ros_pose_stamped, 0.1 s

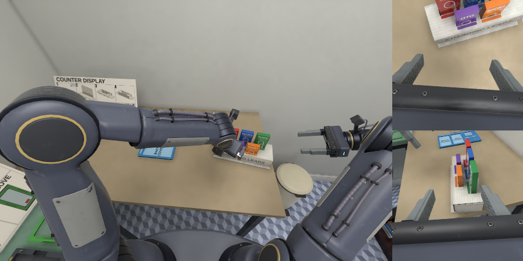R 451 -397 983, 23 89 -39, 97 -25 0, 76. L 421 -99 971, 40 -22 -89, -56 -83 -5, 110. Base. Head 2 47. Camera 52 0 1467, 68 2 -73, 3 -100 0
right_pose: {position: {x: 0.4510, y: -0.3967, z: 0.9827}, orientation: {x: -0.659, y: -0.512, z: -0.435, w: 0.338}}
right_gripper: {position: 0.0758}
left_pose: {position: {x: 0.4212, y: -0.0991, z: 0.9710}, orientation: {x: 0.928, y: -0.289, z: 0.229, w: 0.046}}
left_gripper: {position: 0.1097}
base: {forward: 0.0000, left: 0.0000, turn_left: 0.000}
head: {pan: 0.030, tilt: 0.822}

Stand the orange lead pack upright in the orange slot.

right_pose: {position: {x: 0.4510, y: -0.3965, z: 0.9828}, orientation: {x: -0.659, y: -0.512, z: -0.435, w: 0.337}}
left_pose: {position: {x: 0.4197, y: -0.0653, z: 0.9735}, orientation: {x: 0.918, y: -0.334, z: 0.206, w: 0.055}}
base: {forward: -0.0001, left: -0.0001, turn_left: 0.000}
